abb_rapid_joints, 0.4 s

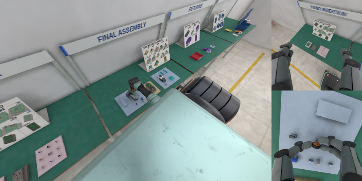R joints 7 15 79 23 -86 -16, 454 -310 28, 1 14 -99, 98 22 4, 16, tips 0 -20 129, 12 11 130, -12 15 131. L joints 54 146 142 -60 71 -39, 306 377 700, 63 38 -68, 39 -91 -14, 126, tips 0 75 145, 12 -74 147, -12 -74 147. Torso joints 872. Base. Head -42 56. Camera 105 -47 814, 42 -38 -83, -67 -74 0
T_ROB_R: MoveAbsJ [7.0,14.8,79.1,22.7,-85.9,-16.0], vmax, fine, tool0;
T_ROB_R: g_MoveTo 16.2;
T_ROB_R: Set_thumb [0.0,-20.0,129.3];
T_ROB_R: Set_index [11.5,11.1,130.0];
T_ROB_R: Set_middle [-11.5,15.3,130.9];
T_ROB_L: MoveAbsJ [53.8,146.0,141.7,-60.1,71.2,-39.1], vmax, fine, tool0;
T_ROB_L: g_MoveTo 126.1;
T_ROB_L: Set_thumb [0.0,75.2,145.4];
T_ROB_L: Set_index [11.5,-74.1,146.5];
T_ROB_L: Set_middle [-11.5,-74.1,146.5];
Set_torso [872.2];
Set_base [0.0,0.0,0.0];
Set_head [-42.0,55.9];

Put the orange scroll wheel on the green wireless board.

T_ROB_R: MoveAbsJ [7.1,24.5,81.6,32.2,-89.2,-16.7], vmax, fine, tool0;
T_ROB_R: g_MoveTo 11.4;
T_ROB_R: Set_thumb [0.0,-17.9,128.2];
T_ROB_R: Set_index [11.5,10.9,129.3];
T_ROB_R: Set_middle [-11.5,10.5,129.9];
T_ROB_L: MoveAbsJ [53.7,146.4,141.7,-59.9,70.8,-39.2], vmax, fine, tool0;
Set_base [0.0,-0.1,0.0];
